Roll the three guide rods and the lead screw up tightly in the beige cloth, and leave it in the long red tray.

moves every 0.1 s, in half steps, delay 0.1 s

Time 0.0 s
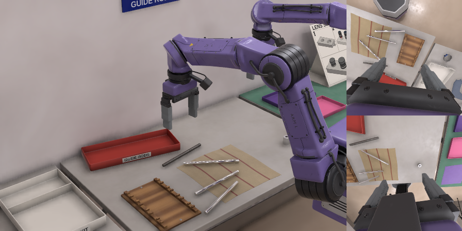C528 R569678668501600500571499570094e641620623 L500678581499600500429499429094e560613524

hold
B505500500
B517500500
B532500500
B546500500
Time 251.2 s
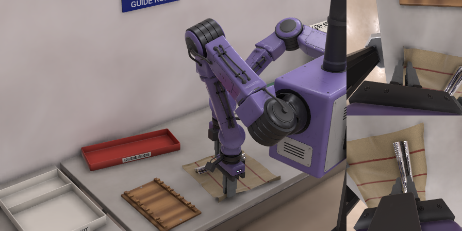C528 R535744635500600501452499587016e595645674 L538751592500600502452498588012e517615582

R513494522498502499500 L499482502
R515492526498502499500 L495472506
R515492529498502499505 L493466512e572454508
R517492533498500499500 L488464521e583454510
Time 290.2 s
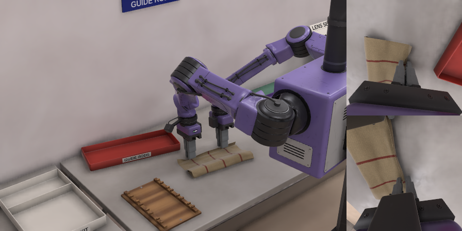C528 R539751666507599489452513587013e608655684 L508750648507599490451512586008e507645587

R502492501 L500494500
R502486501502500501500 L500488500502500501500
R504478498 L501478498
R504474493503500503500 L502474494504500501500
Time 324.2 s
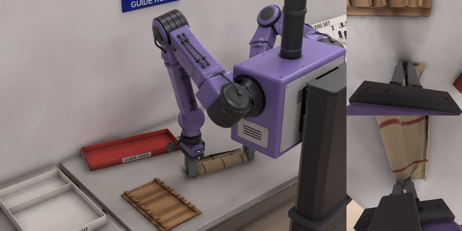C528 R561753650500600501455499589013e585643709 L508752624500600502454498589013e494616608

hold
hold
R500500500
hold
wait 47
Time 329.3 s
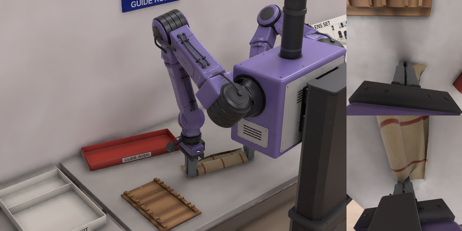C528 R562753650500600501455499589008e585643709 L508752624500600503454498589008e494616608

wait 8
R498500499 L501500498
R495500496 L503500500
R493500496 L506500502
R493500496 L506500502
R493500496 L506500502
L506500502
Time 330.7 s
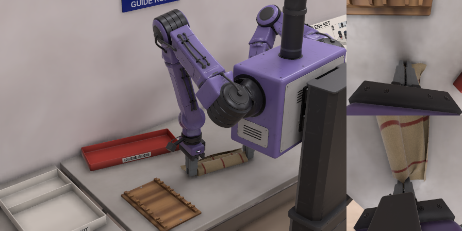C528 R561753649501600501455499589008e585643709 L508752624499600502454498589008e494616608

R495496496 L506498502
R495492496 L506494502
R495486496e507496504 L506488502
R496484499 L506486502
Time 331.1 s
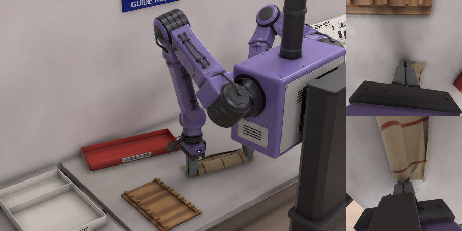C528 R561752649501600501455499589007e584642708 L508752624499600502454498589007e495615608

R496482499 L506484502500500497495
R497484500 L504484501
L503488503
hold
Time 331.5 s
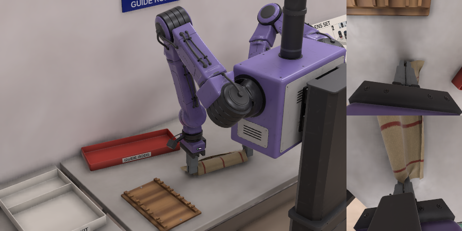C528 R560750649501600501455500589007e586641709 L509749624499600502454498589006e496613607

hold
hold
hold
hold
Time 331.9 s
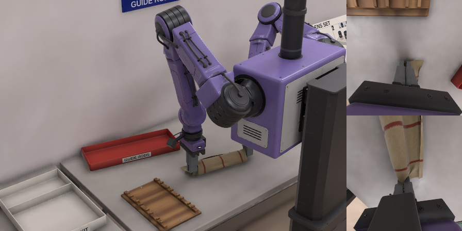C528 R560749649501600501455500589007e586641709 L509749624500600502454498589006e496613607

R494494498 L502494501
R491490498 L500490503
R488484498 L496486502
R486480498 L493484502
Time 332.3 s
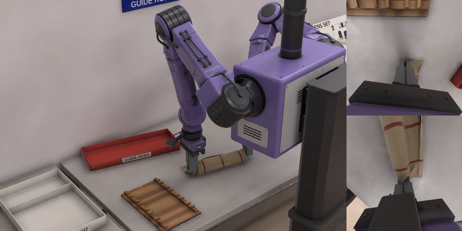C528 R560749649501600501455500589007e586640709 L508748624499600502454498589006e496612606

R477478496 L486480501501502498500
R470476495 L477478502
R460478495500502500500 L463478500
R451476496 L452480501500502500500
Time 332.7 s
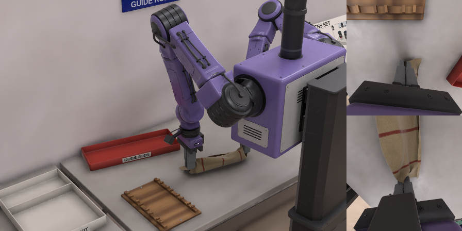C528 R557745649501600501455499589007e585637708 L506745624500600502454498589006e492611601

R440478497 L441482502
R432480497499502502500e482498487 L432484503500502500500
R422486500499504502500e478506486 L421486501500502500500
R416490500e472512484 L411488501
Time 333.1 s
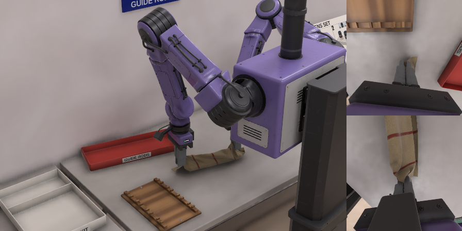C528 R546741648501600501457500590006e581636705 L496742625500600502455498589006e481612588

R406492499e464514478 L402490501502502501500
R400492497500502500500e458518472 L397492502502502501500
R397496495e456522471 L395494500500504500500
R396496496502504501500e455524467 L396494499
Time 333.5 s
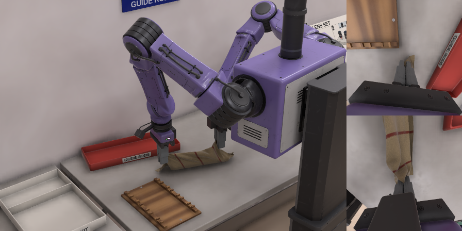C528 R530740648501600501458500591006e574638701 L479740625500600503457498590006e473616576

R400500494 L398496497499502502500
R406500494500504503500 L400498497500502503500
R413502492 L408500498
R419502494499502502500 L416502497
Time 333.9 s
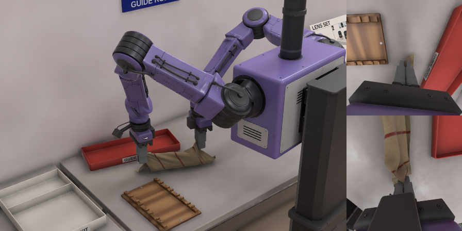C528 R515740647501600501459499591006e569642696 L464739625500600502458498591006e469620570

R429506495 L426504498500502500500
R436506498500502500500e475530474 L434506497
R447506497 L446506499500502500500
R456504500 L456504497
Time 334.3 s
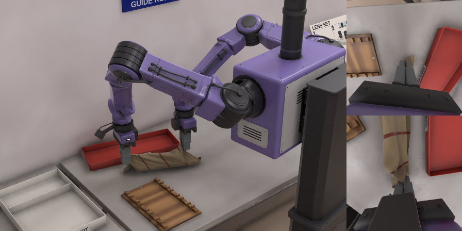C528 R501741646501600500461500592006e562648689 L449740624500600502459498591006e466627566

R467504499 L467504499
R477504499 L476504498
R486502498 L486502498
R493502499500500503500
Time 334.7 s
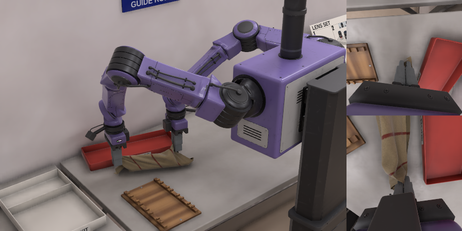C528 R495742646501600501461500592006e559650686 L444741624500600502460498591006e465629566

R497500500 L497500500
hold
hold
hold
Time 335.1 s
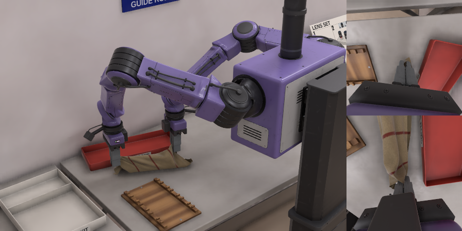C528 R495742646500600501461499592006e559650686 L443741624500600502459498591006e465629566

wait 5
R503502500 L501502498
R504506498 L503506497
R505512494 L504510495
R506514492 L505514494
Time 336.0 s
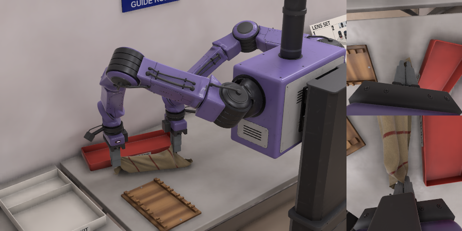C528 R495742646500600501461499592006e560650686 L443742624500600502459498591006e465629566

R506514492 L504514495
R505512494500502500505 L504512495500502500514
L501506498500502500503
R503502497500500500507
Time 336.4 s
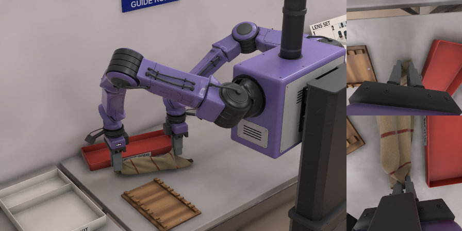C528 R496745644500600501462499592011e559651686 L444744623500600502460498592020e465630566

R503498500
R503496500500500500507 L500498500500500500519
R502496501
R502496501 L498498499
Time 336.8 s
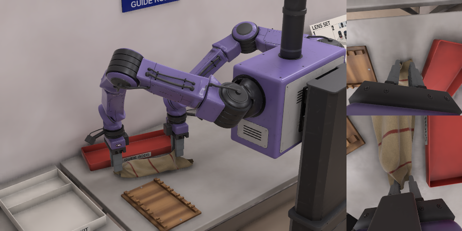C528 R496744644500600501461499592026e559651686 L444744623500600502460498592026e465630566

hold
R502498501500500500503
R502494501500502500500 L500496500
R503490500500504500506 L500492500500504500506
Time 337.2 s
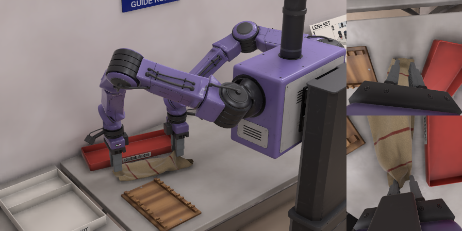C528 R497744645500600501462499592029e559650686 L444744623500600502460498592026e465630566

R503484500500508500500 L502486501500506500500
R505480497500512500507e503486503 L502480501500510500506
R510476495500514500500e505482504 L503476503500510500500
R514476493500516500507e505480504 L502474504500512500505
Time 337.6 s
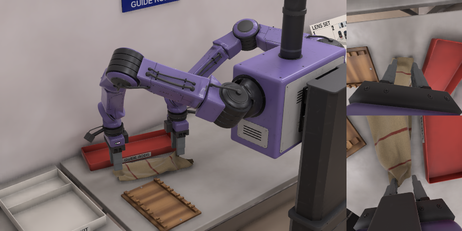C528 R497741644500600501466499594042e560648686 L444742623500600502464498593038e465629565

R518478491500516500500e505478504 L502474507500512500500
R520484486498516499506e504480501 L504476508500514500504e501496490
R521490484498516499500e503482500 L504480511500512500500
R521496484500514497503e501488498 L506484515500512500503
